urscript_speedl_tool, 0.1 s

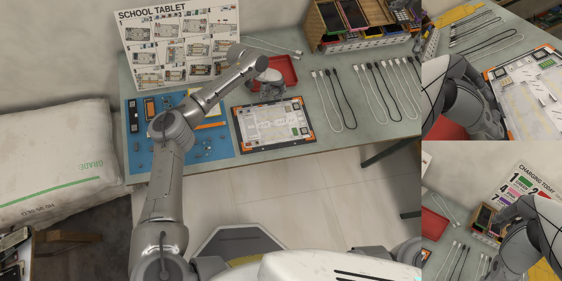R 430 490 460, 0 100 0, -6 0 100, 104, tips 9 -10 133, 25 112 135, 7 113 135, -11 113 131. L 214 913 519, 9 97 -24, -98 4 -19, 7, tips 17 -34 122, 18 -68 124, 6 -47 80, -11 -44 72. Base. Camera 956, -1 93 36, 100 1 0

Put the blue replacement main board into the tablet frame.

speedl(in_tool([0.000, 0.000, 0.000, 0.00, 0.00, 0.00]), a=5) # right
rq_move(0) # right
set_thumb([0.000, 0.000, 0.000]) # right
set_index([0.000, 0.000, 0.000]) # right
set_middle([0.000, 0.000, 0.000]) # right
set_ring([0.000, 0.000, 0.000]) # right
speedl(in_tool([-0.012, 0.153, -0.025, 0.00, 0.00, 0.00]), a=5) # left
rq_move(221) # left
set_thumb([-0.005, 0.010, 0.000]) # left
set_index([-0.005, -0.010, 0.000]) # left
set_middle([0.000, 0.000, 0.000]) # left
set_ring([0.000, 0.000, 0.000]) # left
set_base([0.000, 0.000, 0.00])
